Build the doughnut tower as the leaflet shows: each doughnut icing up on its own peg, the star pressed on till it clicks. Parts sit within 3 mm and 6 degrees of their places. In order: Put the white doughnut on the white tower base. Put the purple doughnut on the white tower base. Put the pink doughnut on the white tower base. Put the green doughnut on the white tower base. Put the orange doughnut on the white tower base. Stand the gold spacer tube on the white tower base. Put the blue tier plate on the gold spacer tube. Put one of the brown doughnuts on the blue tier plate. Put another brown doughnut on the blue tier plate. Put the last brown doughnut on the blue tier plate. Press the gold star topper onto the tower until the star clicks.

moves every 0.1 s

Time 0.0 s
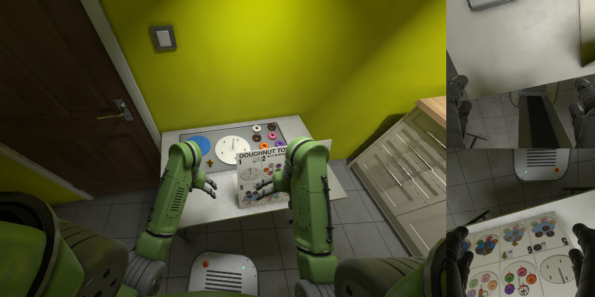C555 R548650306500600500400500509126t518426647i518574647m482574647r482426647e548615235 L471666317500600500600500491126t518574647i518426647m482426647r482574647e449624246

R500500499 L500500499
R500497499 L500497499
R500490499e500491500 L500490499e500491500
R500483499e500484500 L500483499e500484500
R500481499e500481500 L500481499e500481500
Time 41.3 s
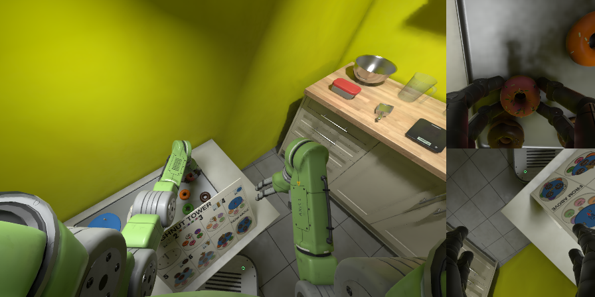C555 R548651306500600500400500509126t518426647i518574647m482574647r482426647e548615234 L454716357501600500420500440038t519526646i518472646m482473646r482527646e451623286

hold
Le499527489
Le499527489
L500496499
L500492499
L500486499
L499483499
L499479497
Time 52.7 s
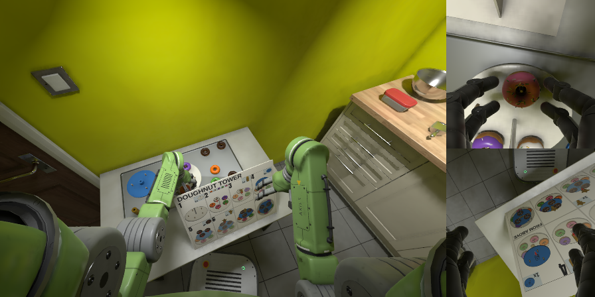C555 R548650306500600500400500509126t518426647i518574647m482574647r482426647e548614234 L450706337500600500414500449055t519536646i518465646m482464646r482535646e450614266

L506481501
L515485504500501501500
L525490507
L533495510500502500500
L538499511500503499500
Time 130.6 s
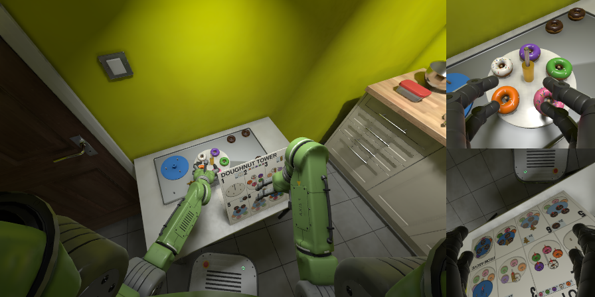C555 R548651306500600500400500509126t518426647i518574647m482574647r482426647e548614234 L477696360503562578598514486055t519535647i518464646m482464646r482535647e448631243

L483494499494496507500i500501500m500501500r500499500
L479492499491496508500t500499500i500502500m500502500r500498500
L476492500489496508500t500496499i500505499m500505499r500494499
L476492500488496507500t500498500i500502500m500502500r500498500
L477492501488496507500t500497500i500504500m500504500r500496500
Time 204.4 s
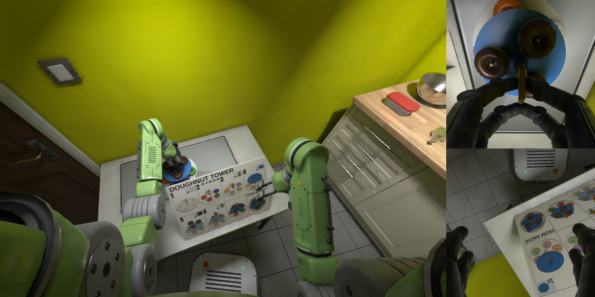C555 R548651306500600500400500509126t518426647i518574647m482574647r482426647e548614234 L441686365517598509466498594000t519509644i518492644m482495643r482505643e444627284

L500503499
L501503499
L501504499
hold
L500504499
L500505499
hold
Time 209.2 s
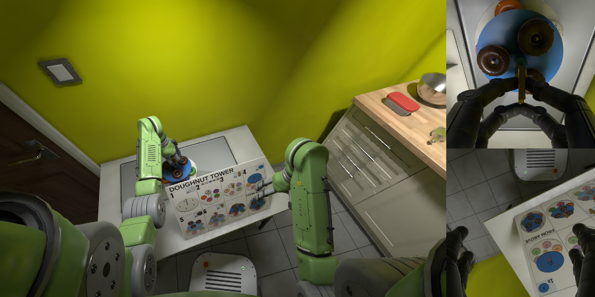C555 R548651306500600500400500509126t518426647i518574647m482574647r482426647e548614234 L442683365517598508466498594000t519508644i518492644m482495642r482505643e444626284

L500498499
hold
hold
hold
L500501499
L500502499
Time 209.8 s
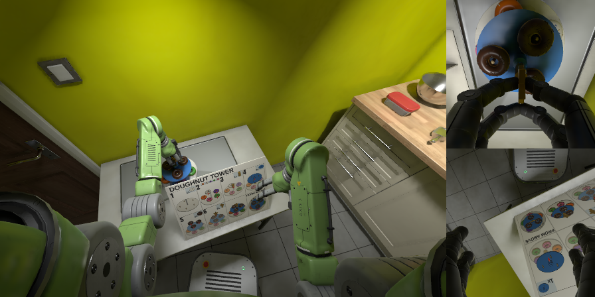C555 R548651306500600500400500509126t518426647i518574647m482574647r482426647e548614234 L441683365517598508466498594000t519508644i518492644m482495642r482505643e444626284

L500502499
L500502499
L501502498
L501502498
L500502499
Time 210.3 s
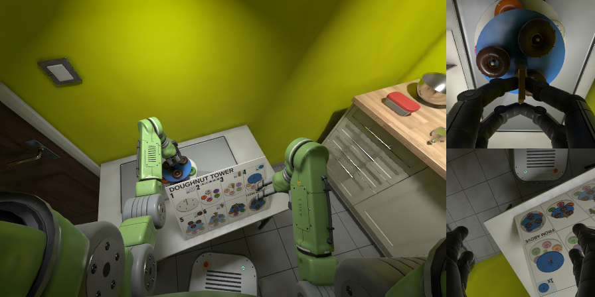C555 R548651306500600500400500509126t518426647i518574647m482574647r482426647e548614234 L442684365517598508466498594000t519508644i518492644m482495642r482505643e444627284

L500503499
L500502499
L501501499
L501501499
hold
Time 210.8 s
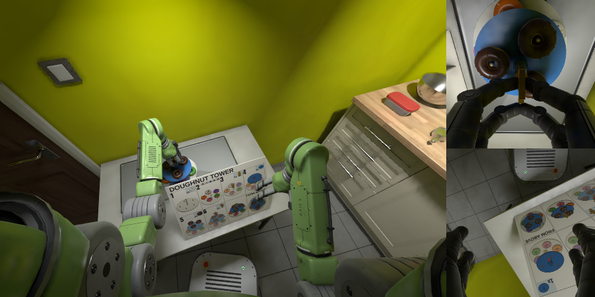C555 R548651306500600500400500509126t518426647i518574647m482574647r482426647e548614234 L442686365517598508466498594000t519508644i518492644m482495642r482505643e444627284

L500500499
hold
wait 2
L500501499
hold
hold
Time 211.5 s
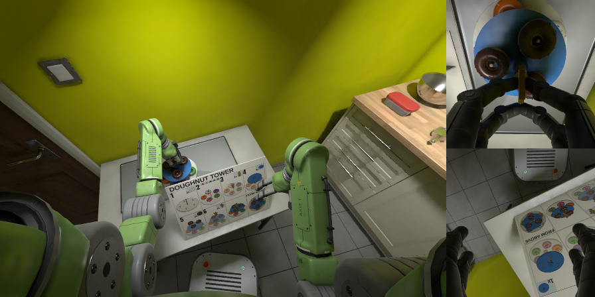C555 R548651306500600500400500509126t518426647i518574647m482574647r482426647e548614234 L441686365517598508466498594000t519508644i518492644m482495642r482505643e444627284

hold
L501501499
L501502499
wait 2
L501503499
L501505499
L501506499
L501507499
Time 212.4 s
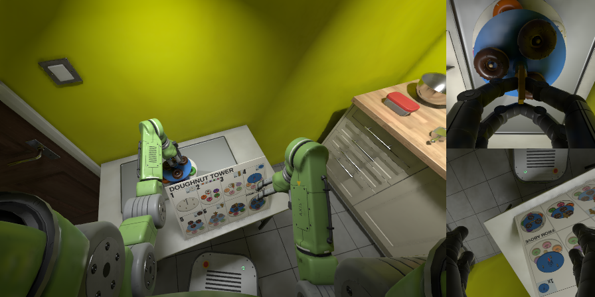C555 R548651306500600500400500509126t518426647i518574647m482574647r482426647e548614235 L441686366517598508466498594000t519508644i518492643m482495642r482505643e444627285

L501508499
L501510499
L501511499
L501512499
hold
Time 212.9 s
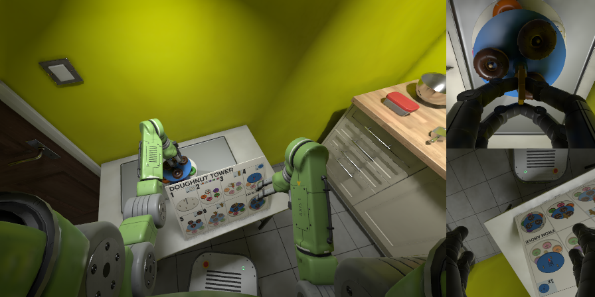C554 R548651307500600500400500509126t518426647i518574647m482574647r482426647e548614235 L441686367516598509465497594000t518508644i518492643m482495642r482505643e443628286

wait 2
L500510499
L500508499
L500507499
L500505499
L501503499
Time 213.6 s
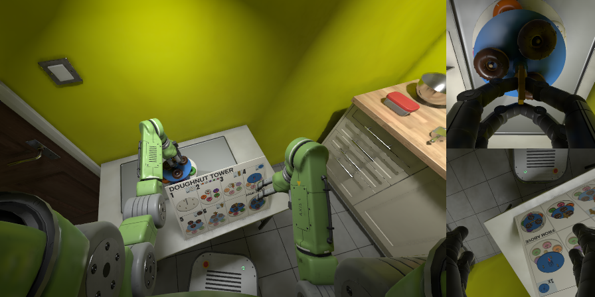C555 R548651306500600500400500509126t518426647i518574647m482574647r482426647e548614235 L441686366516598508465498594000t518508644i518492643m482495642r482505643e443627285

L501502499
L501501499
L500500499
hold
L501500499
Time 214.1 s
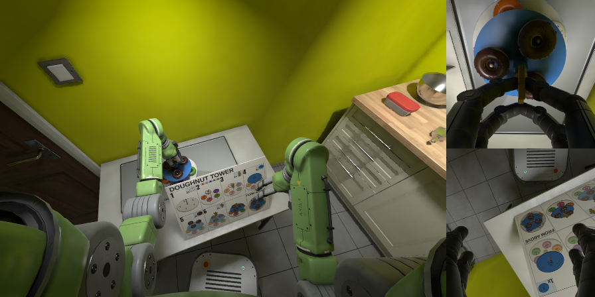C555 R548651306500600500400500509126t518426647i518574647m482574647r482426647e548614234 L441686365517598508466498594000t519508644i518492643m482495642r482505643e444627284

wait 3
L501499499
hold
hold
L500498499
hold
hold
L501500500
L501501501t500479488i500529482m500526483r500474483
Lt500493497i500511496m500510496r500490496
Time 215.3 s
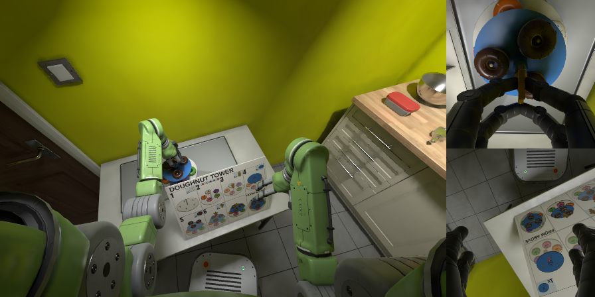C555 R548650306500600500400500509126t518426647i518574647m482574647r482426647e548614234 L441686365517598508466498594000t519508644i518492644m482495642r482505643e444627284

Lt500501500i500500501m500500501r500500501
L501501500t500501500i500499500m500499500r500501500
Lt500502500i500499499m500499499r500501499
Lt500502500i500499499m500499499r500501499
Lt500506500i500495500m500493500r500507500
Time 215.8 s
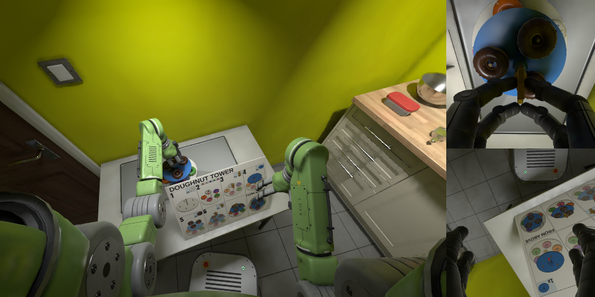C555 R548651306500600500400500509126t518426647i518574647m482574647r482426647e548614234 L442686365517598508466499594006t519511644i518489644m482493643r482507643e444627284

Lt500507501i500492501m500491502r500509502
Lt500506502i500492502m500490503r500510503
Lt500504502
Lt500505501i500495501m500493501r500507501
Lt500509501i500491501m500490501r500510501
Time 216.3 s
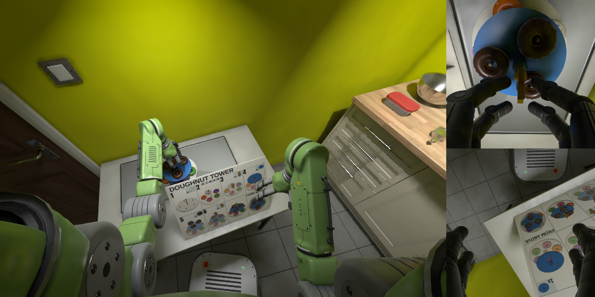C555 R548651306500600500400500509126t518426647i518574647m482574647r482426647e548614234 L442686366517598508466498594024t519520646i518480646m482481646r482519646e444627284

Lt500508500
Lr500506500
Li500498500m500497500
hold
Lt500502500i500498500m500498500r500502500
L501496499m500498500
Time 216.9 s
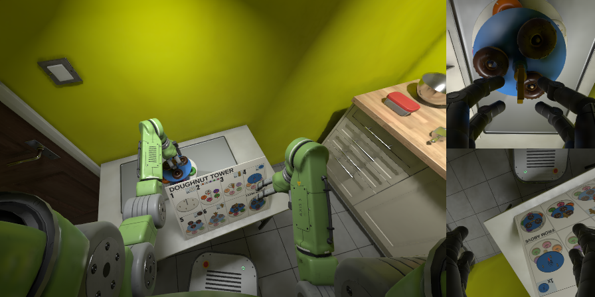C555 R548651306500600500400500509126t518426647i518574647m482574647r482426647e548614234 L442686365517598508466498594041t519529647i518472647m482472647r482528646e444627284

L501492499t500502500i500497500m500497500r500503500
L500487499t500504500i500496500m500496500r500504500
L500484499t500502500i500497500m500497500r500503500
L500479500t500507500i500493500m500493500r500507500
L500476499t500502500i500497500m500497500r500503500
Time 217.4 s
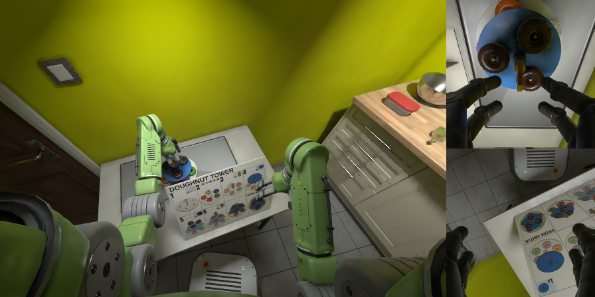C555 R548651306500600500400500509126t518426647i518574647m482574647r482426647e548614234 L442680366517598508466498594051t519533647i518467647m482467647r482533647e444626285

L497473498500500501500t500507500i500493500m500493500r500507500
L493473496499500501500t500502500i500497500m500497500r500503500
L487475493499500502500t500507500i500493500m500493500r500507500
L482479490498500502500t500502500i500498500m500498500r500503500
L477482488497500503500t500507500i500493500m500493500r500507500
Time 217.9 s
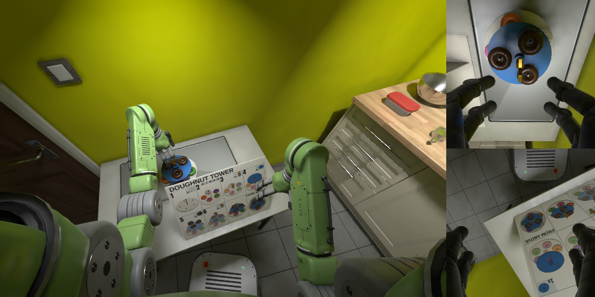C555 R548651306500600500400500509126t518426647i518574647m482574647r482426647e548614234 L437667363515599507466498594065t519541647i518459647m482459647r482541647e442621284

L476483487497501503500t500502500i500497500m500497500r500503500
L475484487498501504500t500507500i500493500m500493500r500507500
L476485487498501504500t500502500i500497500m500497500r500503500
L478485488497500503500t500507500i500493500m500493500r500507500
L481487488497500503500t500502500i500497500m500497500r500503500
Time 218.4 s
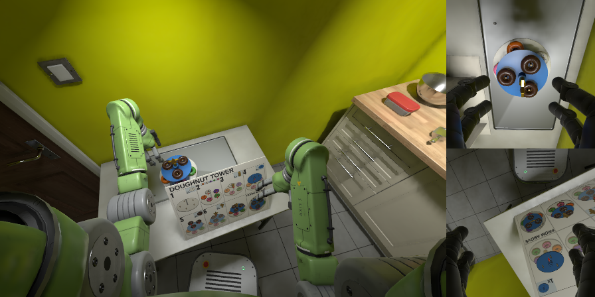C555 R548651306500600500400500509126t518426647i518574647m482574647r482426647e548614234 L424659357509600503466500594079t519548647i518452647m482453647r482548647e439616283

L485490491t500507500i500493500m500493500r500507500
L489492493499500502500t500511500i500489500m500489500r500511500
L494495496t500512500i500488500m500487500r500512500
L498498498t500508500
hold
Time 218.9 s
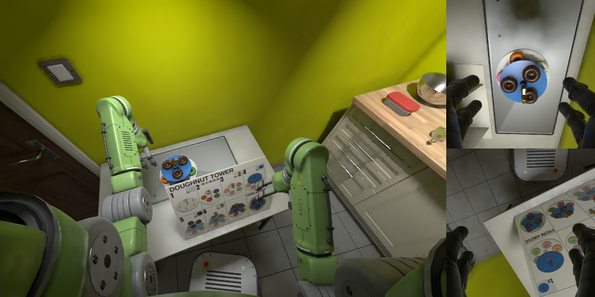C555 R548651306500600500400500509126t518426647i518574647m482574647r482426647e548614234 L419656354507600502466501594107t519562647i518439647m482438647r482561647e438613283

hold
hold
hold
hold
hold
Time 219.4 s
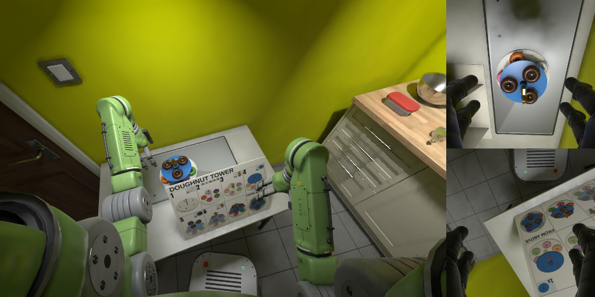C555 R548651306500600500400500509126t518426647i518574647m482574647r482426647e548614234 L419656354507600502466501594109t519563647i518438647m482437647r482562647e438613283

hold
hold
hold
hold
hold
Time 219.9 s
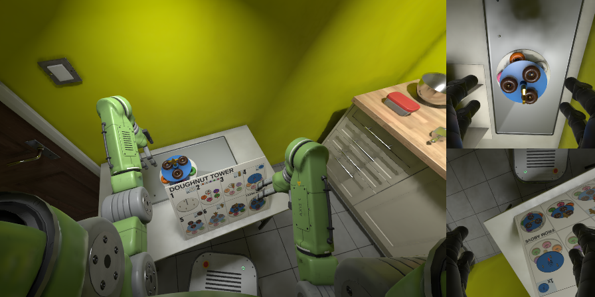C555 R548651306500600500400500509126t518426647i518574647m482574647r482426647e548614234 L419656354507600502466501594109t519563647i518438647m482437647r482562647e438613283

done
